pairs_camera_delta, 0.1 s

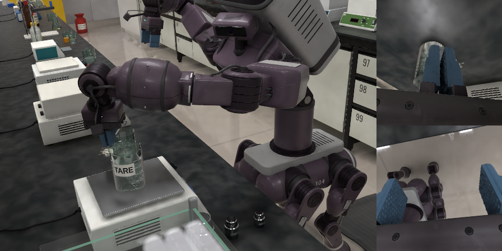R -159 -345 1620, -11 93 34, -41 -36 84, 94. L -208 36 1031, 7 84 54, -99 0 14, 5. Camera 574, -7 -91 -42

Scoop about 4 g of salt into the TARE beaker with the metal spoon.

R: position x=+0 y=+0 z=+0 | L: position x=+0 y=+1 z=+0 rotation rx=-0.1 ry=+0.1 rz=-0.1 grip=-5
